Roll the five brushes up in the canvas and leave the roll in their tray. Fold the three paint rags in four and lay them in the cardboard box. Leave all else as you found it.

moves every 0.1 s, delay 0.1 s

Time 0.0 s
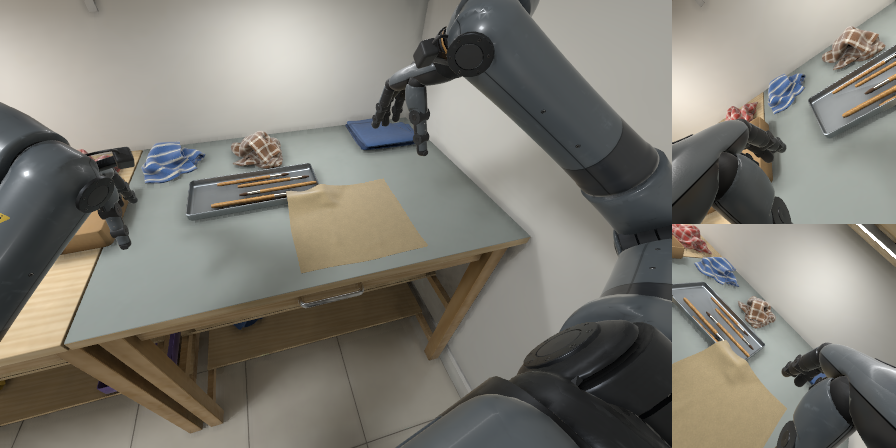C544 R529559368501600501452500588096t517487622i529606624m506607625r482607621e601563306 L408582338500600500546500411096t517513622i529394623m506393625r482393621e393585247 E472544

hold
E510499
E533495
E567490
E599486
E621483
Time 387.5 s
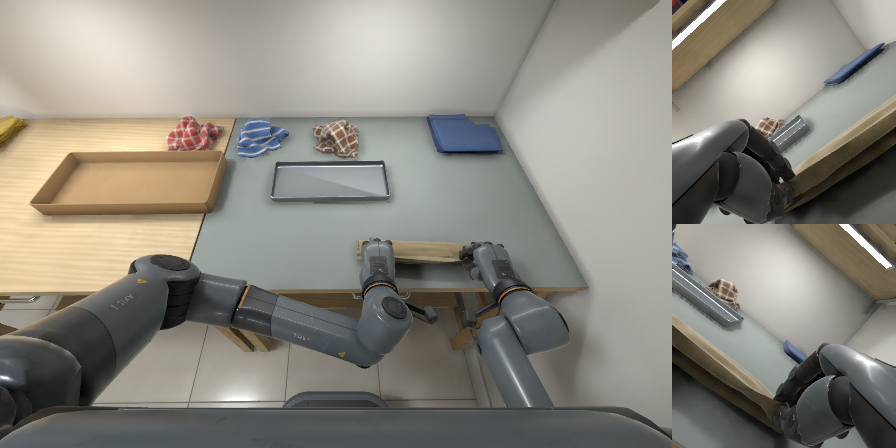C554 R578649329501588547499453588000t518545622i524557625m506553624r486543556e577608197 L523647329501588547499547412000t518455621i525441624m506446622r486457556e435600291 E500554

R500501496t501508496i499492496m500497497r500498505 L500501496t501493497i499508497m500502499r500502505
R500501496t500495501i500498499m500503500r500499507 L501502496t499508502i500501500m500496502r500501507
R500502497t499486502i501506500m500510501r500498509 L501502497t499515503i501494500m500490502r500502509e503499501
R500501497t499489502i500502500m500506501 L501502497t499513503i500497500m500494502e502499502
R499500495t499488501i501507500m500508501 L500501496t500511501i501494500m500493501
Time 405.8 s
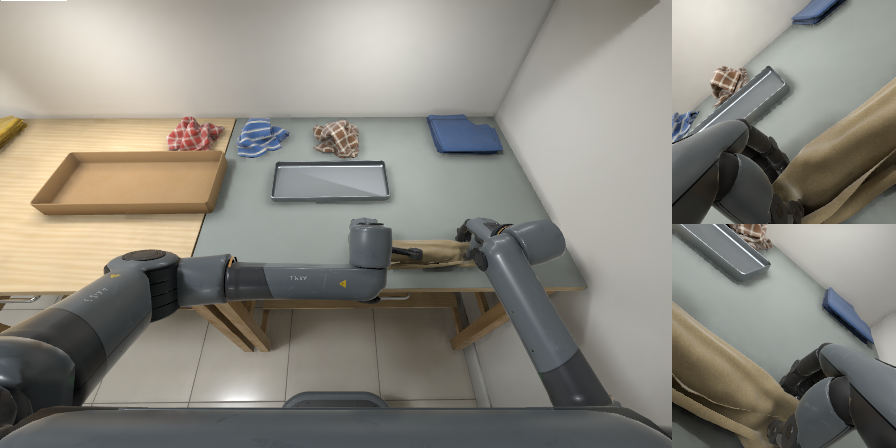C554 R582654339501600498498502600019t517532623i525568624m506566624r487541560e590614228 L518652339501600499499499400026t517474623i525433624m506431624r487460567e430597292 E500554

Rm500501501 Lt500500501i500496501m500499501
Rt500497501r500500503 L500504499t500492499i500502500m500503500r500500499
Rt500495501i500499501r500500504 Lt501485496i500506499m500506498r500500497
Rt500495500 Lt502481495i499509498m500508497
Rt500499500i500500501 L499504499t502479492i499513497m500510496r500500497
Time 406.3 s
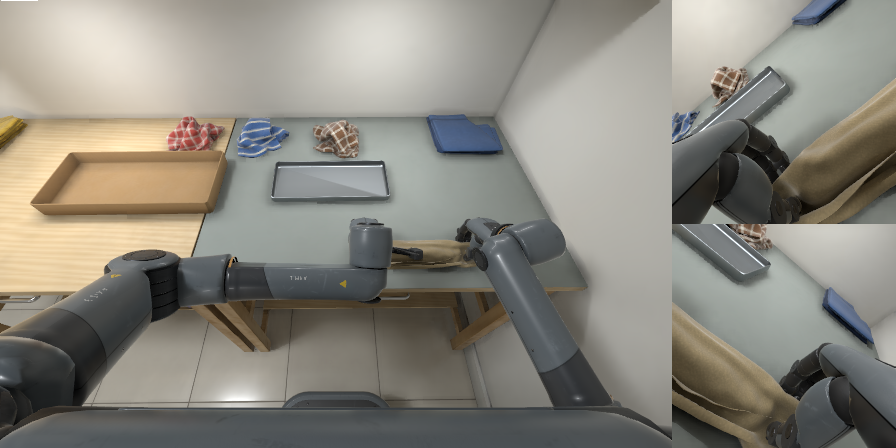C554 R582654339501600498498502600022t517529624i525568625m506567625r487541565e590614228 L518652339501600499499499400016t517465622i526431624m506435623r487460565e431597292 E500554

Rt499500500i500498500m500498500 Li499512497r500500497
R501504498i500499500m500499500 L500503498t502485493i499512496m500509497r500500497
Rt501511497i499493498m500494498r500500499 L500503498t501487495i499511497r500500497
Rt502523492i499487496m500490496r500500497 Lt501489496m500507498r500500497
Rt503527490i499484495m500488495 Lt501491497i499510498m500506498
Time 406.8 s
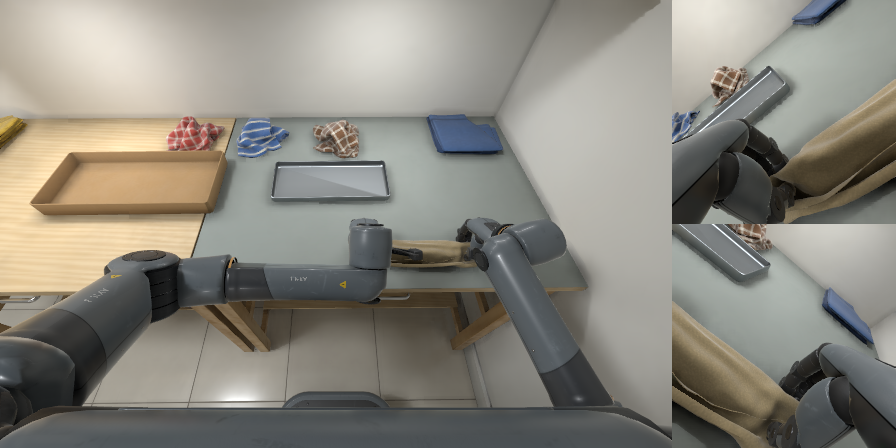C554 R582654339501600498498502600014t517534622i525566624m506563623r487541566e590614228 L518652338501600499499499400000t519455619i525437623m506440622r487460560e431597292 E500554

Rt502517493i499489497r500500497 Lt500496499i499507498m500504499r500499498
Rt502513495i499490497m500494498r500500497 L500503498t500497499i499507498m500504499r500499498
Rm500496499 Lt500497499
R500503499t503515493i499488496m500494498r500500497 L500503497t500494498i499508498m500505498r500499499
Rt503516493i499487496m500493498 Lt501484493i499513496m500510496
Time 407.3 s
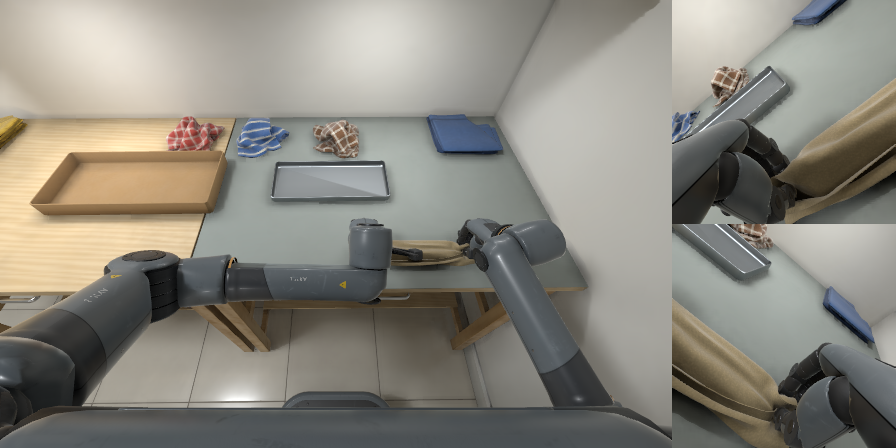C554 R582654339501600497498503600000t517545619i525560623m506555621r487541561e590614228 L518652338501600499500499400001t519456620i525437624m506440623r487459557e430597292 E500554

R500502498t502514494m500494498r500501497 Lt502480490i499515495m500511495r500499500
Rt503518492i499485495m500493497 Lt502479489i499517494m500512494
Rt503519490i499484494m500492496r500501498 L499504498t503478488i499518494m500513494r500499500
Rt504521489i499483494m500491496r500501499 Lt503477488
Rt504523488i498482493m500490495r500501499 Lm500514494
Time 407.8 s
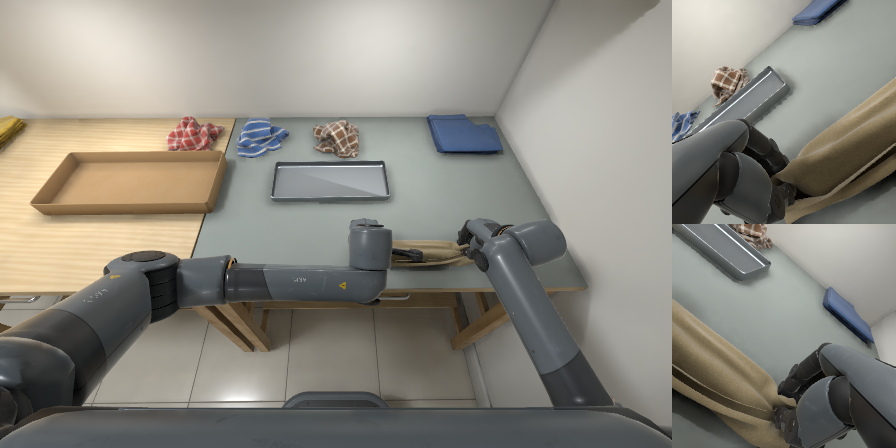C554 R582654339501600497498503600000t517546620i525560624m506554621r487542557e590614227 L518652338501600500499500400000t519455620i525437624m506441623r486457557e430598292 E500554

Ri498481493m500489495 Lt503476487i498519493m500514493
Rt504524487
Ri498480492m500489494 Li498520493
Rt504525486m500489494
R500504498 Lm500515493
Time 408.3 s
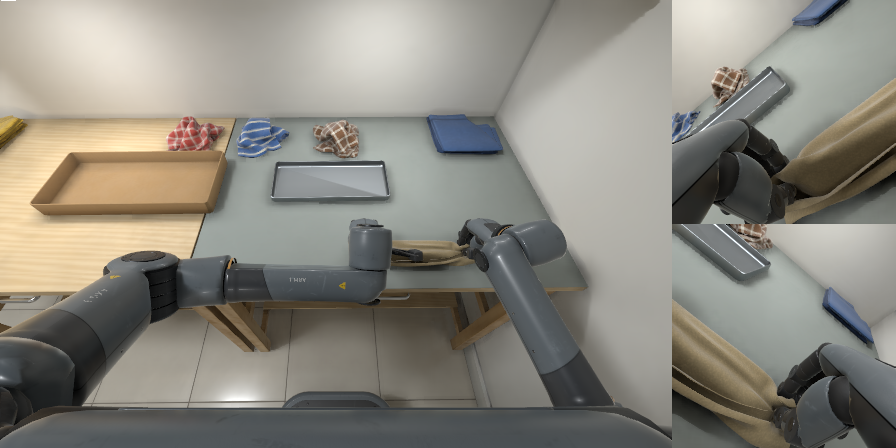C554 R582654339501600498498502600000t517545620i525559625m506553622r486543557e590614227 L518652338501600500499500400000t519455620i525438625m506442623r486457557e430598292 E500554

Lt503475487
hold
Li498520492m500515492
Lt503474486i498521492
hold
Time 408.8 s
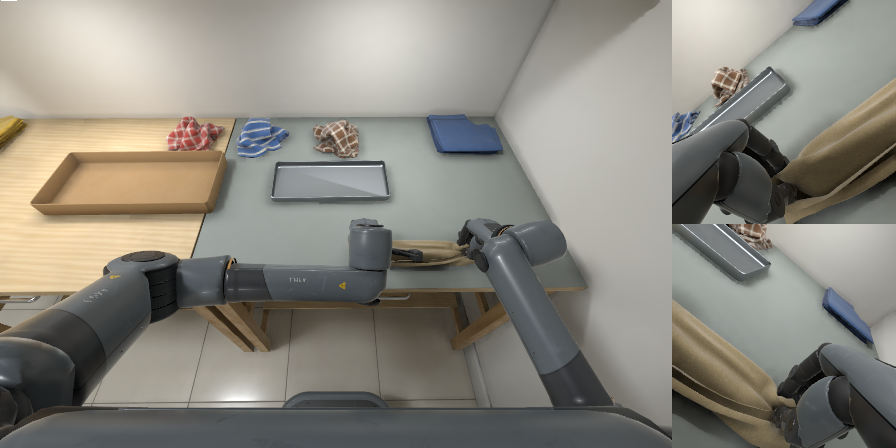C554 R582654339501600498499502600000t517546620i525559625m506553622r486543557e590614227 L518651338501600500499500400000t519455620i525438625m506442624r486457557e430598292 E500554

hold
L499505498m500516492
hold
hold
R500502499 L499503498
R500500500 L500501499
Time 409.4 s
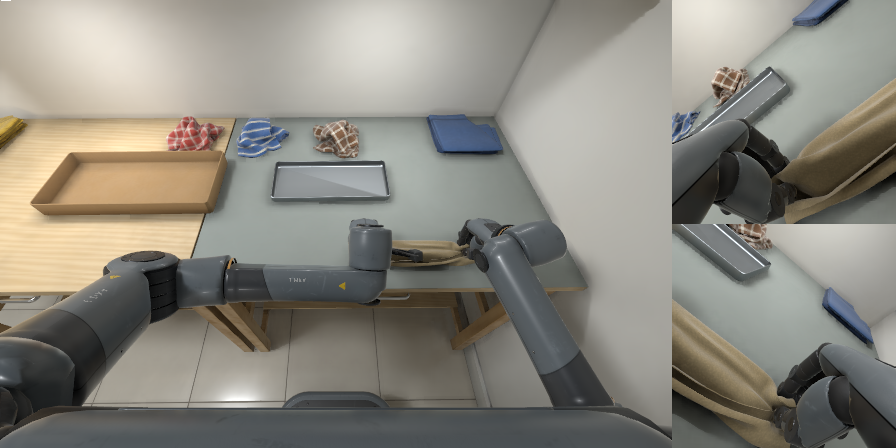C554 R582654339501600498499502600000t517546620i525559625m506553622r486543557e590614227 L518651338501600500499500400000t519455621i525438625m506442624r486457557e430598292 E500554

R500498500 L500499500
R500496501m500488494 L500497500
R500494501 L500495500
R500494500 L500494500
R500494500t505526486i498480492 L500494500
